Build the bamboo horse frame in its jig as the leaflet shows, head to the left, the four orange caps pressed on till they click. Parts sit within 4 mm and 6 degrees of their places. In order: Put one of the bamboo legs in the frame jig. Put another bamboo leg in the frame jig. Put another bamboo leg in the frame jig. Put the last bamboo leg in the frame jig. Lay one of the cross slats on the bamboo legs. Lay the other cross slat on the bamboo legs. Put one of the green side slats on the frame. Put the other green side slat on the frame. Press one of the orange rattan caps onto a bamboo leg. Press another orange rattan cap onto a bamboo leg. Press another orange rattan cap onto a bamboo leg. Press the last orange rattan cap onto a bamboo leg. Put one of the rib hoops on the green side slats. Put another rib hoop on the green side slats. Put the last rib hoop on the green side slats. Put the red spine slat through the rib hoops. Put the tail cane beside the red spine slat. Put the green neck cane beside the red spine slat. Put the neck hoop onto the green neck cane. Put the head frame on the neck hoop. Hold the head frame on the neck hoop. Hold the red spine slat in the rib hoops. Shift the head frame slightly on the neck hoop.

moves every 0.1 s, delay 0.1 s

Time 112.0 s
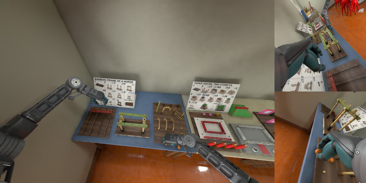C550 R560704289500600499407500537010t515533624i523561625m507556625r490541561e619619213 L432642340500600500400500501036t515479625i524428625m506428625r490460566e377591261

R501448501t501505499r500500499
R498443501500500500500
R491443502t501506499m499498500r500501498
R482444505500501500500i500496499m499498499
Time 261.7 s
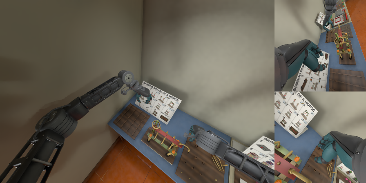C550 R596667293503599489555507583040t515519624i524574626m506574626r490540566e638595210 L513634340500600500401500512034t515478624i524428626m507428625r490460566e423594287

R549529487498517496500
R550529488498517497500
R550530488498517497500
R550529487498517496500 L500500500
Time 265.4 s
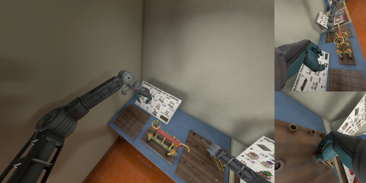C550 R658728272504597477598501522015t515529625i524559626m506560626r490540566e628616214 L512634340500600500401500512034t515478624i524428626m507428625r490460566e423594287

Rt500504499i499497499m500498499
Rt500509498i499496498m500497498r500500497
Ri499498498
Rt501511497i499495498m500496498r500500497
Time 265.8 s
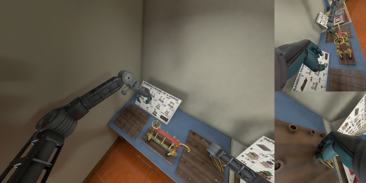C550 R658728272504597477598501522012t515529625i524557626m507557626r490540565e628616214 L512634340500600500401500512034t515478624i524428626m507428625r490460566e423594287

Rt501509498m499495498r500500497
Rr500500497
hold
Rr500501498
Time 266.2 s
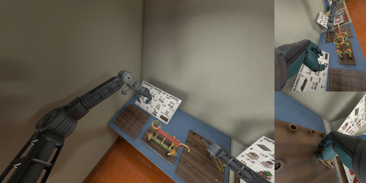C550 R658728272504597477598501522012t515530625i524556626m506557626r490540561e628616214 L512634340500600500401500512034t515478624i524428626m507428625r490460566e423594287

R500495500
R500486501
R497474502500497500500t501509498r500501498
R492464505500492501500
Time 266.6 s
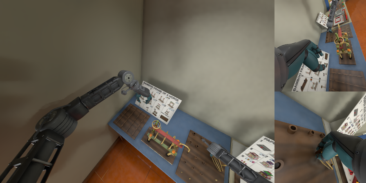C550 R658725273504597477598501522011t515530625i524556626m506557626r490541559e629615213 L512634340500600500401500512034t515478624i524428626m507428625r490460566e423594287

R483463509499484502500
R476467513498477503500
R470472515498471503500
R468473516498469503500
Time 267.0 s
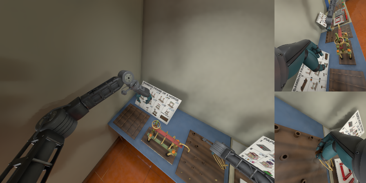C550 R652711276507597477591503541011t516530625i524556626m506557626r490542558e635605208 L513634340500600500401500512034t515478624i524428626m507428625r490460566e423594287

R468474515498469504500
R468474516498469504500
R467474516498469504500
R467473516498469504500
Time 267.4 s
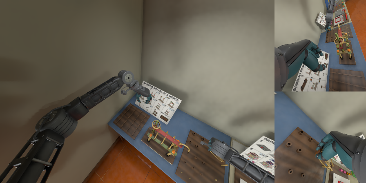C550 R640701283512597479565508575011t516530625i524556626m506557626r490542558e638597204 L513634340500600500401500512034t515478624i524428626m507428625r490460566e423594287

R468473516498469504500
R468473516498469504500
R467474515498469504500
R466474515498469504500
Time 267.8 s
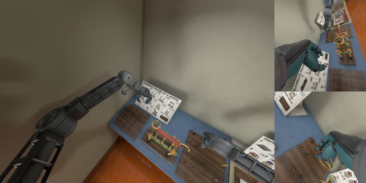C550 R626690289517597482527513596011t516531625i524556626m506557626r490542558e639592203 L513634340500600500401500512034t515478624i524428626m507428625r490460566e423594287

R467474513498469504500
R468474513498469504500
R467473512498469504500
R466473511497469503500e499498511
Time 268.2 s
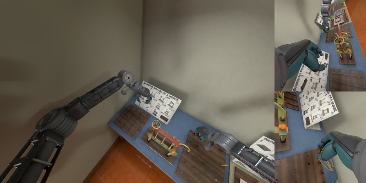C550 R613679295518597487483516597011t516531625i524556626m506557626r490542558e640589203 L513634340500600500401500512034t515478624i524428626m507428625r490460566e423594287

R466473510497468503500e499497513
R466474510498468504500e498501514
R466474509498468504500t499509498
R466474508498469504500
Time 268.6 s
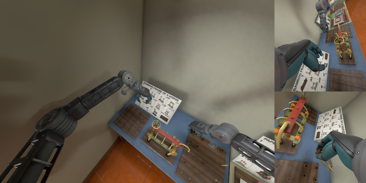C550 R598667301518598494439516577011t516531625i524556626m506557626r490542558e639589210 L513634340500600500401500512034t515478624i524428626m507428625r490460566e423594287

R466473508498469504500
R466474507498469503500
R466474506498468503500
R465473505497468503500
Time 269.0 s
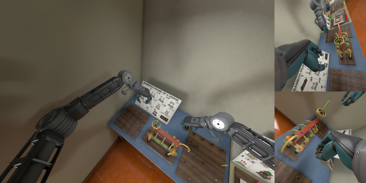C550 R584657304516599499411515544011t515531625i524556626m506557626r490542558e636593219 L513634340500600500401500512034t515478624i524428626m507428625r490460566e423594287

R465473505497469504500
R465473504498469503500
R466474504498469503500
R465473504498469503500e478501538
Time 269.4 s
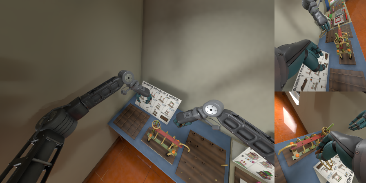C550 R569646306511599502401511501011t515531625i524556626m506557626r490542558e629596233 L513634340500600500401500512034t515478624i524428626m507428625r490460566e423594287

R465474504497469503500e475499539
R465474503498469503500e472498539
R465474503498470503500e469499538
R464473503498470503500e466495538
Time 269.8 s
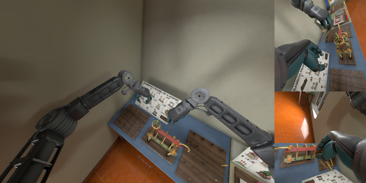C550 R555635307505600503409506459011t515531625i524556626m506557626r490542558e619595249 L513634340500600500401500512034t515478624i524428626m507428625r490460566e423594287

R465475504497469503500
R467479504497469503500
R472490502498474502500
R479504501499482502500e476497517
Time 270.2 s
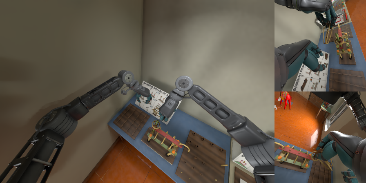C550 R542627309501600501431501428011t515531625i524556626m506557626r490542558e607593260 L512634340500600500401500512034t515478624i524428626m507428625r490460566e423594287

R487513501499490501500e488496508
R494513501e495496504
R499509500e500497501
R501506500
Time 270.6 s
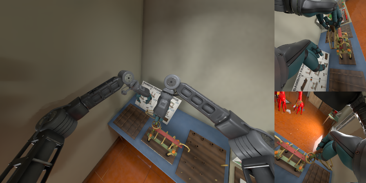C550 R536630309499600500445499417011t515531625i524556626m506557626r490542558e601592265 L512634340500600500401500512034t515478624i524428626m507428625r490460566e423594287

hold
hold
hold
R500500500
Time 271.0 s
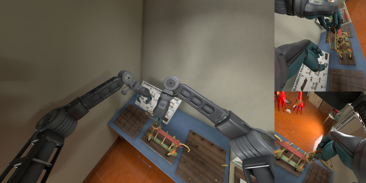C550 R536631309499600500445499417011t515531625i524556626m506557626r490542558e601592265 L513634340500600500401500512034t515478624i524428626m507428625r490460566e423594287

R498501499502497500500
R497502498503493500500
R496503498503492500500
R497503498502494500500
R498503499
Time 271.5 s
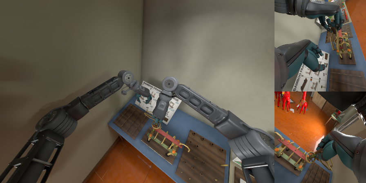C550 R535632309499600503451502413011t515531625i524556626m506557626r490542558e600592265 L512634340500600500401500512034t515478624i524428626m507428625r490460566e423594287

R500504500501499500500
R500504500
R500504500
R500505500
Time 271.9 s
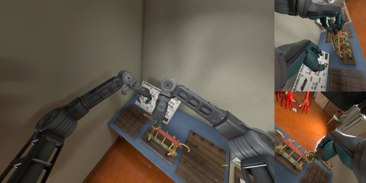C550 R535633309499600504453503412011t515531625i524556626m506557626r490542558e600593265 L512634340500600500401500512034t515478624i524428626m507428625r490460566e423594287

R501506500
R501506499
R501505500
R500505500
